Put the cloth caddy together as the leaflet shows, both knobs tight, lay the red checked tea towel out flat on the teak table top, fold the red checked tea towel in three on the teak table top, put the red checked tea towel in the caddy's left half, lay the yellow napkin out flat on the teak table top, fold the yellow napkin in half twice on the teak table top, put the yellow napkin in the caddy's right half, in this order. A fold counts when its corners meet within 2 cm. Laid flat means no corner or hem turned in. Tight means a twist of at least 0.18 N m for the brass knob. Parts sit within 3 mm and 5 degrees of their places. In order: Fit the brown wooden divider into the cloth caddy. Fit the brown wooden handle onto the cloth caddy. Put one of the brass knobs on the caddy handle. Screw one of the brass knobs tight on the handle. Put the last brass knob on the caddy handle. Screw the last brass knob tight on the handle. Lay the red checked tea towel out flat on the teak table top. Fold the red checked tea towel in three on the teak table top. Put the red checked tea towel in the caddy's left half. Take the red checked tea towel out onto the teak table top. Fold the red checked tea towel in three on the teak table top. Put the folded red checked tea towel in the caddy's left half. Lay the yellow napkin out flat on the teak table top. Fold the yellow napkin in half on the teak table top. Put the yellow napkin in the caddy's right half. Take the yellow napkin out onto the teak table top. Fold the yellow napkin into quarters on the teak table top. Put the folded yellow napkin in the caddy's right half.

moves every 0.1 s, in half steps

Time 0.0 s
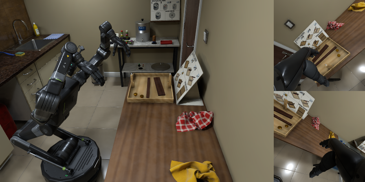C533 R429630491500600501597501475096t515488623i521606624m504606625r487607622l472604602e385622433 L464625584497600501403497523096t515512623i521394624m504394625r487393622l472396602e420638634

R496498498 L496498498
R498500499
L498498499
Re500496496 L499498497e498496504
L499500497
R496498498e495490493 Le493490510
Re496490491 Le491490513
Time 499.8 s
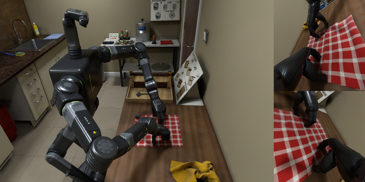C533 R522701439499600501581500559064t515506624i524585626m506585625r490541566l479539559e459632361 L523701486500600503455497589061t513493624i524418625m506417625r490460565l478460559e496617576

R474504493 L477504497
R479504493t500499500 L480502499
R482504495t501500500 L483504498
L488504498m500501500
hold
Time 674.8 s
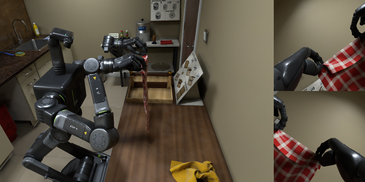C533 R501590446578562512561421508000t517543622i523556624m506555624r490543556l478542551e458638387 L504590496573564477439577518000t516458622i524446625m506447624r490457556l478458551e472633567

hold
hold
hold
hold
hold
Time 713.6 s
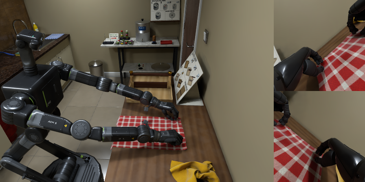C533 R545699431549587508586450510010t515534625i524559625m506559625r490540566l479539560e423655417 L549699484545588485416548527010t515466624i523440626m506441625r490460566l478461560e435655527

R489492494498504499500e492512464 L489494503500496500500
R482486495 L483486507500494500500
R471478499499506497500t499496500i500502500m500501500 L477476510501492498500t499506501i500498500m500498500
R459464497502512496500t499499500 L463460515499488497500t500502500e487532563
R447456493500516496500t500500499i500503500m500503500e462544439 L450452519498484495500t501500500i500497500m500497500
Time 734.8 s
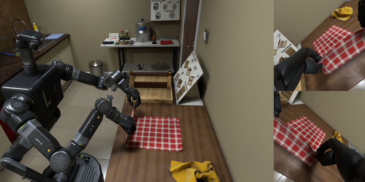C533 R479678435500600505600500497000t515544622i523554626m506554623r490542556l478542551e405674391 L486677492497600497402497521000t516455623i523443625m506442624r490457557l479458552e425670556

R500496500
hold
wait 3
R497496501
R496496500 L496498503
hold
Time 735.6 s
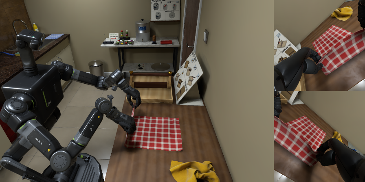C533 R479678435500600505600500497000t515544622i523554626m506554623r490542556l478542551e405674391 L486677492496600497402497521000t516455623i523443625m506442624r490457557l479458552e426670556

Rt502511496
hold
hold
Rm500496498
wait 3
L498500499
R498500499e492490498 Le492490503
Re484482496 Le487482504
Re479476498 Le482476504
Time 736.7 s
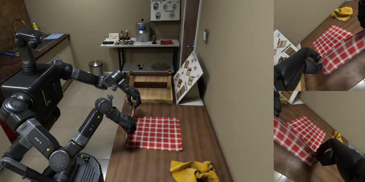C533 R479678435500600505600500497000t515544622i523554626m506554623r490542556l478542551e404672390 L486677492496600497402497521000t516455623i523443625m506442624r490457557l479458552e424668557

R497502501e478476500 L497502501e480476503
Re477472501 Le478474504
Re477472501 L499500502e478472504
Re477470501 Le478472502
R497498501e478472502 Le480472503
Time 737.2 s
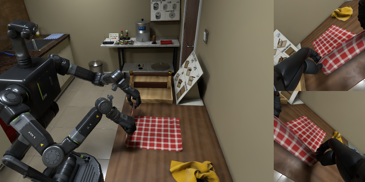C533 R479678435500600505600500497000t515544622i523554626m506554623r490542556l478542551e398665390 L486677492496600497402497521000t516455623i523443625m506442624r490457557l479458552e419662558

Re483474502 Le483474502
Re486478502 L497498501e486478502
R497498501e488482501 Le491482500
R497496501 L498494499
hold
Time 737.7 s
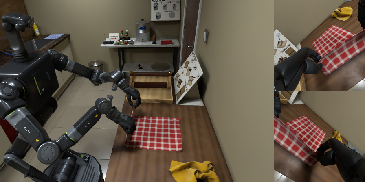C533 R479678435500600505600500497000t515544622i523554626m506554623r490542556l478542551e395660391 L486677492496600497402497521000t516455623i523443625m506442624r490457557l479458552e416656558

hold
L499496502
hold
hold
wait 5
R496498500 L496498500 B501500500
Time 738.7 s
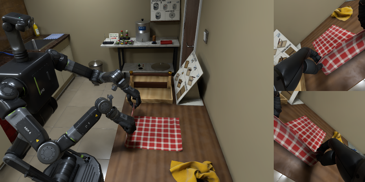C533 R479678435500600505600500497000t515544622i523554626m506554623r490542556l478542551e395660391 L486677492496600497402497521000t516455623i523443625m506442624r490457557l479458552e416657558

R493498501 L490498502 B503500500
R488498501 L487498502 B505500500
R486498502 L487498502 B506499500
R483498502 L483498502 B507499500
R478498502 L478498502 B509499500
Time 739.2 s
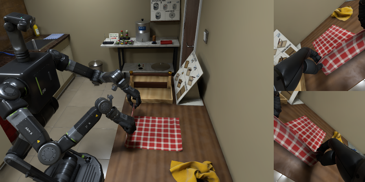C533 R479678435500600505600500497000t515544622i523554626m506554623r490542556l478542551e396661389 L486677492496600497402497521000t516455623i523443625m506442624r490457557l479458552e418657559

R475498505 L476496503 B510500500
R475498505 L475498505 B511500500
R472498506 L469498507 B513499500
R469496507 L468498506 B514499500
R468498506 L469498504 B514499500
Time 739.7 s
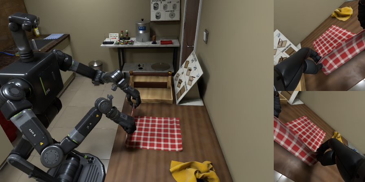C533 R479678435500600505600500497000t515544622i523554626m506554623r490542556l478542551e400663387 L486677492496600497402497521000t516455623i523443625m506442624r490457557l479458552e421659561

R465498507 L466496505 B515499500
R462498507 L462496507 B516499500
R463498506 L465498507 B516499499
R463498506 L464498508 B516499499
R463498506 L461498506 B516499500
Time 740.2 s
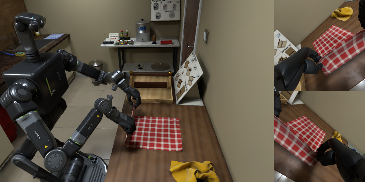C533 R479678435500600505600500497000t515544622i523554626m506554623r490542556l478542551e404665384 L486677492497600497402497521000t516455623i523443625m506442624r490457557l479458552e427661562

R462498507 L461498506 B516499500
R462498507 L463498506 B516499500
R463496506 L465498507 B516499500
R465498507 L465498507 B516499500
R465498507 L466498505 B515499500
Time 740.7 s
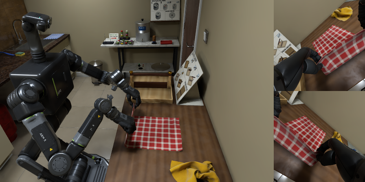C533 R479678435500600505600500497000t515544622i523554626m506554623r490542556l478542551e408667381 L486677492496600497402497521000t516455623i523443625m506442624r490457557l479458552e432663564

R468498506 L468498506 B514499500
R470498505 L470498505e489496512 B513499500
R473498504 L472498506 B512499500
R473498504 L473498504 B510499500
R476500503 L476500503 B509499500
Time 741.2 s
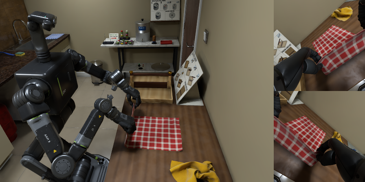C533 R479678435500600505600500497000t515544622i523554626m506554623r490542556l478542551e412668379 L486677492496600497402497521000t516455623i523443625m506442624r490457557l479458552e435663566

R479498505 L480498503 B508499500
R485496503 L483498502 B507500500
R487498502 L487498502 B506500500
R490498502 L489498503 B504500500
R493498501
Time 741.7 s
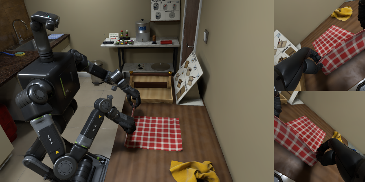C533 R479678435500600505600500497000t515544622i523554626m506554623r490542556l478542551e414669378 L486677492496600497402497521000t516455623i523443625m506442624r490457557l479458552e438664566

hold
hold
hold
hold
R504500500501500503500 L504500500501500503500
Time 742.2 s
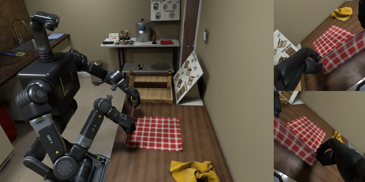C533 R478677435500600505600500497000t515544622i523554626m506554623r490542556l478542551e414669378 L485677492496600497402497521000t516455623i523443625m506442624r490457557l479458552e437664566

R510502498500500504500 L510502498500500504500
R515504497501500507500 L515504497501500507500
R519504499502498510500 L520506497502500510500
R524506497502498513500 L523508499502500513500
R524510497502500514500 L526508498502500513500
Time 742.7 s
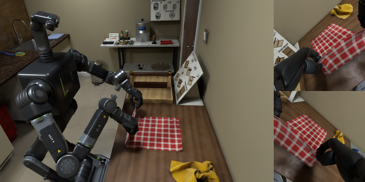C533 R482679434493600506600508498000t515544622i523554626m506554623r490542556l478542551e417668379 L489679491489599498403490521000t516455623i523443625m506442624r490457557l479458552e440663564

R525510495502500514500 L526510498502502513500
R525508495502498513500 L526510498502502513500
R527510496502498513500 L526510498502500514500
R526510498500500513500 L525510495502500514500
R524512497500500513500 L525510495502500513500
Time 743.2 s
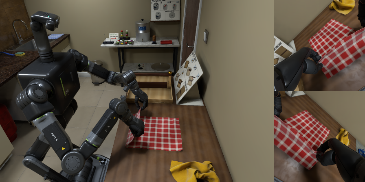C533 R488682433480598507598520499000t515545622i523555626m506554623r490542556l478542551e422666382 L495682491477597500405477522000t516455623i523443625m506442624r490457557l479458552e445661559

R523512499502498513500 L524510497502500513500
R522514496502498513500 L522510498502502513500
R522514496502500513500 L522512498501502512500
R522516498501500512500 L521514495501502512500
R520516497501500512500 L522516496501500512500
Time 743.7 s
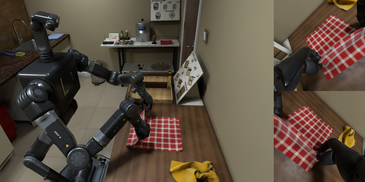C533 R494686433469595509595531500000t515545622i523555626m506554623r490542556l478542551e427664386 L501685490466594502408467522000t516455623i523443625m506442624r490457557l479458552e449660554

R522516498501500512500 L522516498502500513500
R522516498501498512500 L522516498503500511500
R523516499501498512500 L522516498502500510500
R522516498501500512500 L522516498501500512500
R521514499502500510500 L522516496501502512500
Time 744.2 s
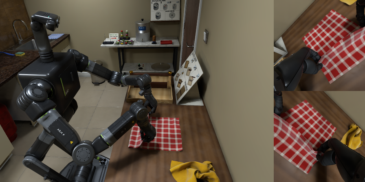C533 R499691432459591509591541501000t515545622i523555626m506554624r490542556l478542551e433662390 L507690489456590503413457522000t516455623i523443625m506442624r490457557l479458552e452657549

R522512498502500510500 L524516497502502510500
R522512498502498510500 L522516496502500510500
R522512498502498510500 L523514499503500508500
R522514498500500509500 L519512499503500508500
R520512497501500507500 L516510499503500508500
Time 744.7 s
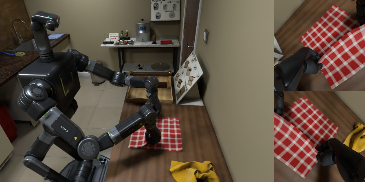C533 R505694432450586510587550502000t515545622i523555626m506554624r490542556l478542551e438658394 L513694489448585505417448522000t516455623i523443625m506442624r490457557l479458552e456654543

R514508498499500506500 L513508498
R510504498500500504500 L510504498500502504500
L504500500
hold
R498498499
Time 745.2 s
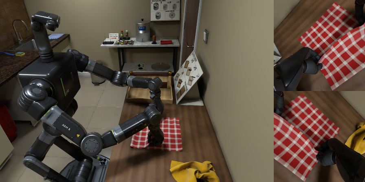C533 R507696431447585510585553502000t515545622i523555626m506554624r490542556l478542551e440656396 L515696488445583506419445523000t516455623i523443625m506442624r490457557l479458552e458652540

hold
hold
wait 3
R493500501 L495498502501498498500
R490500502 L492498503i500503499
R493500501499498497500t501505498i499494497m500498499r500500502l501499501 L496496503500498496500t500501500i500501500m501500500r500501501l500501501
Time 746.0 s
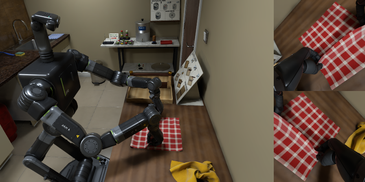C533 R506696431448585510585552502000t515545622i523555626m506554624r490542556l478541551e440657396 L514696489446584506419446522000t516455623i524443625m506442624r490457557l479458552e458653540

R503498499498500495500t500497501i500499499m500501501r500498506l501498503 L506496501498500495500t500507501i500499500m500499500r500501503l500500503
R512500499499500493500t500486502i500509500m500509502l501498507 L514496498499500493500t499516502i500492501m500493501r500501505l500501504
R518498500498500490500t500490502i500503499m501504501r500498505 L519496499498500490500t499510501i500497500m500498501r500501504l501502506
R521494499499500488500t500487502i500508500m501508501r500498503 L520494497499498488500t500511501i500494500m500494501
R521492499498502487500t500496501i500502500m500502500r500500502l500500502 L519492499500498487500t500503500i500499500m500499500r500500502
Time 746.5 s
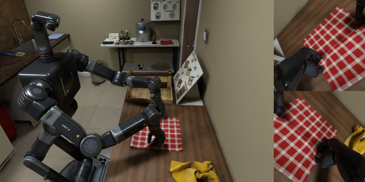C533 R511696431454588509589546502015t515532625i524562625m507562625r490539563l479539558e440657396 L519695488452588505415452521017t515469624i524437625m506437625r490459562l479461558e458653541

R517488498498502487500t500493500i500507500m500507500r500500502 L517488498500500487500t500507500i500493500m500493500r500500502l500500502
R516486499498500487500t500499500i500501500m500501500l500500501 L517486498499500488500t500502500i500498500m500498500r500500502
R514484498498500487500t500494500i500506500m500506500r500500502 L516484499499500488500t500507500i500493500m500493500
R514482498499500488500t500498500i500502500m500501500 L514482498499498488500t500502500i500498500m500498500r500501501
R514478498499502488500t500493500i500507500m500507500r500501501 L513480500499498488500t500507500i500493500m500493500r500501501
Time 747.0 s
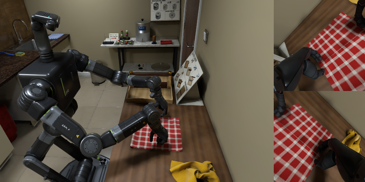C533 R515693431464593507593537501027t515526625i524568625m506568625r490540566l479539559e440656395 L523692488462592504410461521030t515475624i524431625m506430625r490459565l479461560e458652541

R513476498498502490500t500499500i500501500m500501500 L512478499498500490500t500502500i500498500m500498500
R512478499497502489500t500494500i500506500m500506500 L510478498499500488500t500507500i500493500m500493500r500501501
R510478498497500489500t500493500i500507500m500507500 L509478500499500488500t500506500
R509478500497500489500 L507478499500500491500
R507476499497500492500 L507476499500500491500
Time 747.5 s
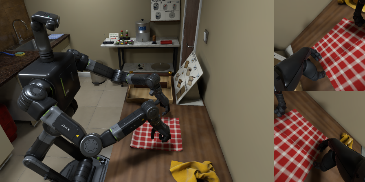C533 R519688430472596505596528499044t515518625i524577625m507577625r490540566l479539559e440655394 L527687488470595504407470521045t515483624i524423625m506423625r490460566l479461560e458651542

R505478498497500492500 L505476498500500491500
R505476498497500492500 L505476498501500489500
R505476498496500491500t500499500 L505476498503500490500
R504476500496500491500 L505476498502500492500
R504478500497500492500 L504478500501500494500
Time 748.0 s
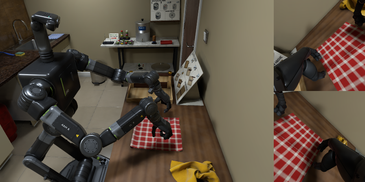C533 R521683430479598503598521498046t515516625i524577625m507577625r490540566l479539559e441654393 L529682487477597505405477521046t515484624i524423625m506423625r490460566l479461560e459650543

R502480501497500494500 L502480501501500494500
R500482500498500495500 L500482500501498494500
R499486502498500495500 L500486500500498496500
L498490499499500497500
hold
